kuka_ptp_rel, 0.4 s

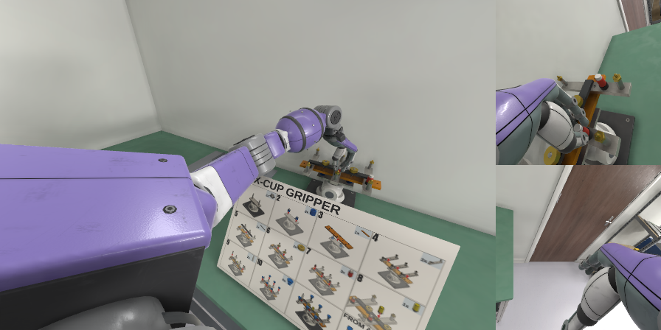R joints 45 110 21 98 103 -92 23, 379 -439 476, 0 0 -100, 98 -18 0, 96, tips 15 -12 123, 21 106 124, 4 106 125, -13 107 122. L joints 98 44 -47 50 70 -69 -18, 675 394 180, -1 1 -100, -97 24 1, 9, tips 15 -34 124, 25 -56 125, 5 -60 126, -10 -43 56. Torso joints 431. Base. Head 63 32. Camera 126 78 516, 39 76 -52, 89 -45 0

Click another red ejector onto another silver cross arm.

L: GRIP(27.0)
L: SET_thumb({thumb_x -0.2, thumb_y 9.9, thumb_z 0.3})
L: SET_index({index_x -0.6, index_y -15.3, index_z -0.5})
L: SET_middle({middle_x 1.1, middle_y -12.2, middle_z -0.3})
L: SET_ring({ring_x 0.0, ring_y 0.2, ring_z 4.3})
